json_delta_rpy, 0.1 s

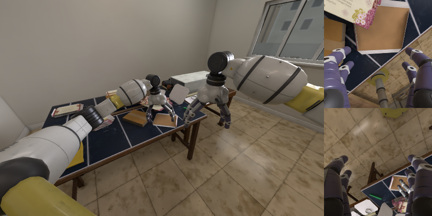R 742 0 251, 0 0 -100, -35 94 0, 202, tips 29 -117 235, 29 116 235, -29 116 235, -29 -116 235. L 881 348 86, 4 -17 -98, 21 -96 17, 188, tips 29 107 234, 29 -107 234, -29 -107 235, -29 107 235. Camera 154 35 668, 79 33 -52, 39 -92 0

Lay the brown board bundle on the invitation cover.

{"right": {"position": {"x": 0.0, "y": 0.1, "z": 0.0}}, "left": {"position": {"x": -0.2, "y": 3.1, "z": 0.1}, "grip": 0.94, "thumb": {"thumb_x": 0.0, "thumb_y": 2.6, "thumb_z": 0.3}, "index": {"index_x": 0.0, "index_y": -2.3, "index_z": -0.2}, "middle": {"middle_x": 0.0, "middle_y": -2.7, "middle_z": 0.1}, "ring": {"ring_x": 0.0, "ring_y": 2.7, "ring_z": 0.1}}}
